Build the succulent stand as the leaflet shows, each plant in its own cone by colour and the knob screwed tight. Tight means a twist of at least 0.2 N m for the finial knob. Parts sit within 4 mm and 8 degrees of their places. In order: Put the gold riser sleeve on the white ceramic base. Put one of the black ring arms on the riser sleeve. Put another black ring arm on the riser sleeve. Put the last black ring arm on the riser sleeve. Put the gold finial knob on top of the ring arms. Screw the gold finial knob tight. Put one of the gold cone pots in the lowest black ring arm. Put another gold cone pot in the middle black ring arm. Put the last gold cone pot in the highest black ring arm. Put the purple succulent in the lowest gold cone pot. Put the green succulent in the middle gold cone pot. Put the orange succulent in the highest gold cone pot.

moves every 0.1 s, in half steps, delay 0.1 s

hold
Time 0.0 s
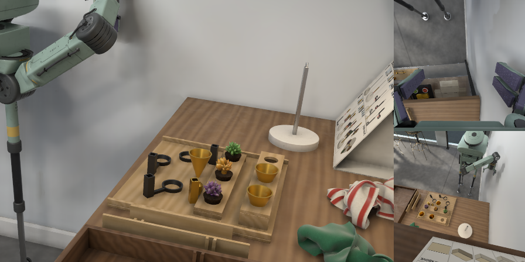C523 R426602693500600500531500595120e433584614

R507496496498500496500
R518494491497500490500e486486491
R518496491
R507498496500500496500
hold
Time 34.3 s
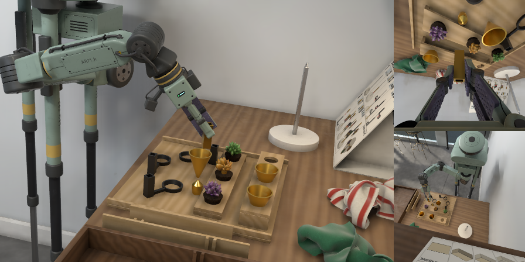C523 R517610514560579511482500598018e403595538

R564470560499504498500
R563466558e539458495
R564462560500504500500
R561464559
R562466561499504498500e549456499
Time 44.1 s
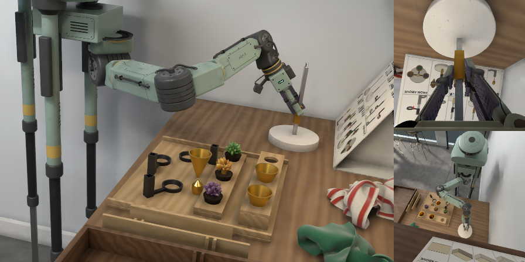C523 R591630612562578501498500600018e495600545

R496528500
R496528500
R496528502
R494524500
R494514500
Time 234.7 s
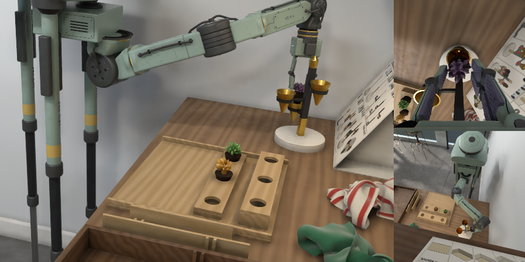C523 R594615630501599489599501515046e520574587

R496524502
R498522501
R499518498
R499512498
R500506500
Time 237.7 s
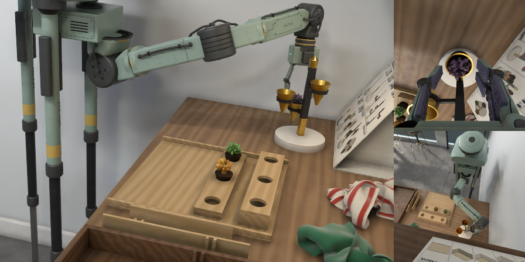C523 R593620631501599490599500515064e520576586

R454438524500490500500
R434456519500482500500e471466473
R424472499501476502500
R422486478501474502504
R423500460501474502500
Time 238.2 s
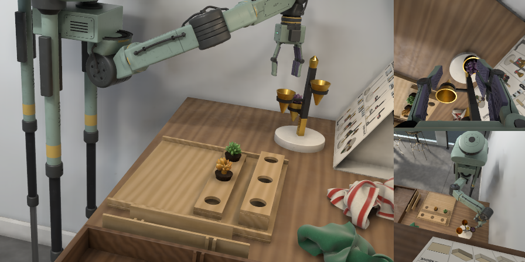C523 R580605635503599490596500527064e514567582

R425506449501474502500e446498423
R432510440501472502500
R439510432501472502500
R446512427499474503500
R452512425499474503500e443522435
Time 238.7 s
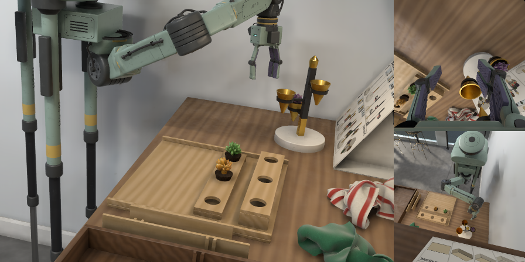C523 R561606622506599491587499550068e500568561

R454514421501472502500
R460516419501472502505
R464516418499474503500
R466518417499474503503e434530451
R466520417501474502500e420508458
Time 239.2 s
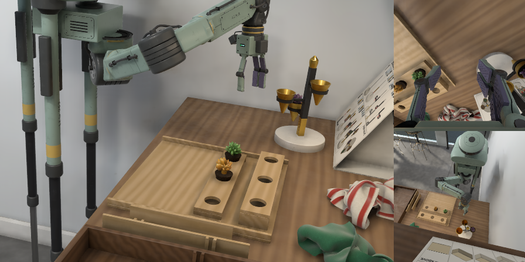C523 R549610601507599493571500570073e484577544

R468522413501474502500e419512462
R475522413500474500500e430524466
R480524415498474501500e429514475
R480526415498478501500e433510480
R481530417500482500500
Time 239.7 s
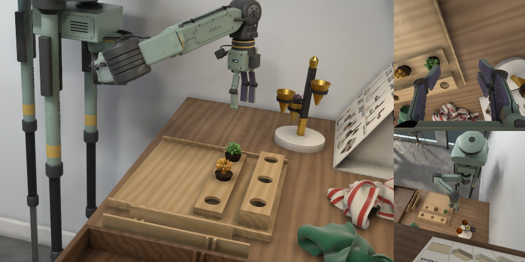C523 R542616578509600495552500585071e464581535

R485538422500490500500e446518485
R491546426e448500494
R494542444
R499536466
R500522485
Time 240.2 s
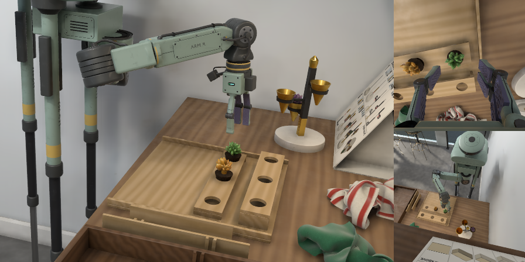C523 R538626558509600496545500589071e450585531

R500508496
hold
hold
R500506500500496500500
R500514500500492500500
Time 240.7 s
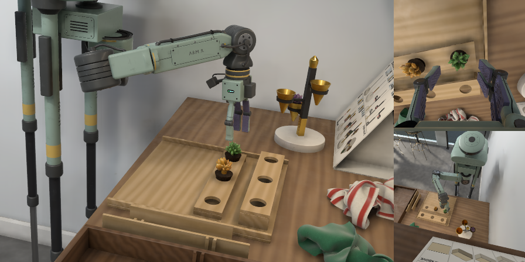C523 R538629557509600496545500589071e449587530

R498524501500488500500
R497528499500484500503e494514496
R499530498500482500500
R502530499500482500500
R502526499500486500496
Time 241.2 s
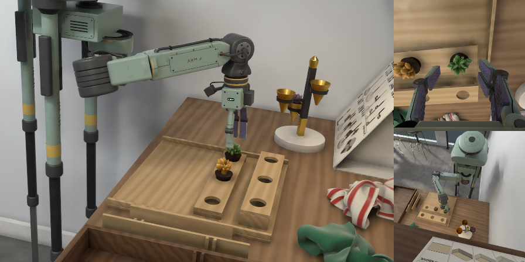C523 R538635556509600497534500594074e448591529

R500518500500490500500
R498510501500494500500
hold
hold
hold
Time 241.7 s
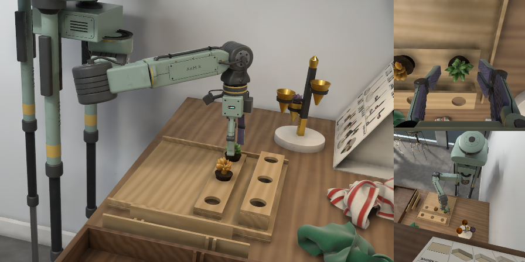C523 R538639556509600497526500597070e448594529

hold
hold
R500500500500500500490
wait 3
R500500500500500500489
hold
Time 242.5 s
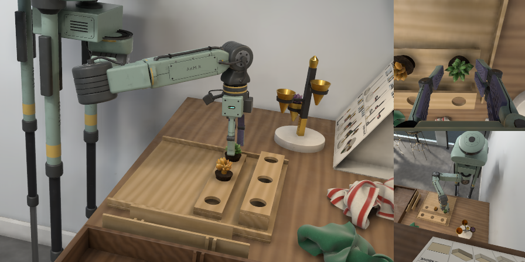C523 R538639556509600497526500597060e448594529

hold
hold
hold
hold
hold
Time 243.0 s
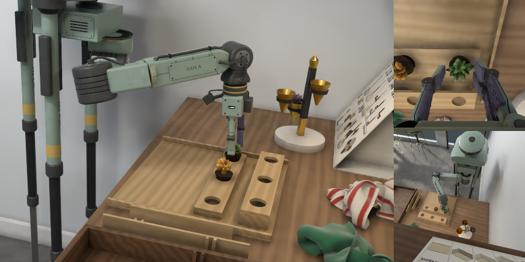C523 R538639556509600497526500597053e448594529

hold
R499496498
R499488498
R499478498
R500474500
R500472500
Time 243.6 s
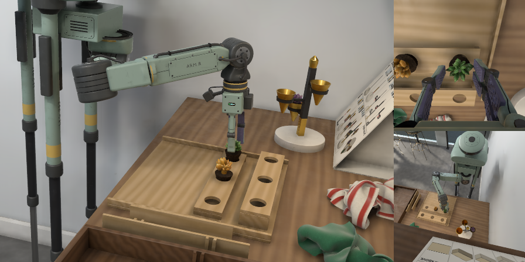C523 R538636556509600498526500597053e448594529

R500474500
R500478500e500482504
R502484499
hold
hold
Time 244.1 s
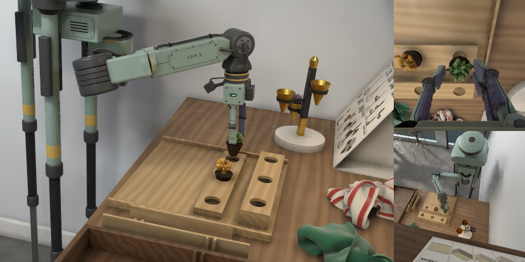C523 R538630556509600497526500597053e448590530

hold
hold
R502484504
R503464507
R507444517500496500500
R510434524500492500500
